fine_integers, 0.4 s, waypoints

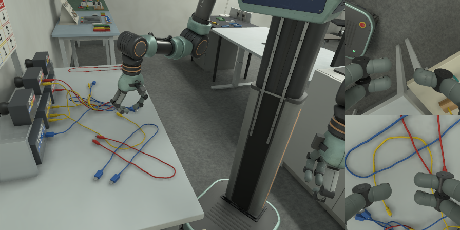R 410 -312 136, 4 -8 -100, 99 -13 5, 24, tips 0 -21 130, 12 20 130, -12 20 131. L 352 273 171, 8 -1 -100, 92 39 7, 24, tips 0 21 129, 12 -20 131, -12 -20 130. Base. Camera 848 282 580, -63 -56 -53, -69 72 5
41004,-31176,13612,23050,20116,-381,2392,0,-2080,12960,1151,2024,13039,-1152,2019,13056,35227,27330,17101,16872,25584,568,2353,0,2076,12916,1152,-1984,13053,-1151,-1989,13028,0,0,0

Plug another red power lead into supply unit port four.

51665,-38027,4940,19625,21835,-2605,2393,0,-2115,12952,1151,2003,13016,-1151,1974,13052,35188,27288,17121,16875,25586,567,2372,0,2139,12891,1152,-1975,13061,-1151,-2030,13043,-8,-15,3
